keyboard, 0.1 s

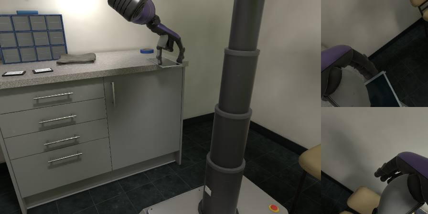R 847 -97 1241, 0 100 0, 89 0 46, 168, tips 26 -19 216, 37 182 218, 7 183 219, -22 184 213, -49 181 180. L 61 294 1474, 1 100 0, -89 1 -46, 117, tips 26 -11 218, 41 -155 219, 11 -155 219, -17 -73 104, -38 -71 94. Camera 1231, 0 39 92, 100 0 0

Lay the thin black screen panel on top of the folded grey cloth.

L> r1 z18 thumb 0 2 0 ring 0 1 2
